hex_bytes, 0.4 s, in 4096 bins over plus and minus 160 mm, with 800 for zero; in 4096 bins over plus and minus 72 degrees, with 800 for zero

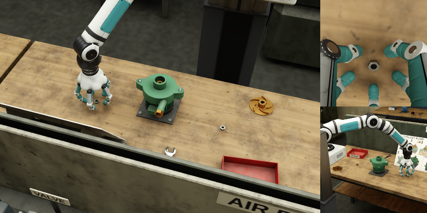R -238 1067 945, 0 100 0, 47 0 -89, 62, tips 0 -39 147, 37 -12 147, 23 31 147, -23 32 146, -38 -12 147. Base. Camera 1090, 1 76 65, 100 -1 0

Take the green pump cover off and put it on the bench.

7FB80F4907FF8019539A88008008008117FD7FF800800800800800800800800800800800800
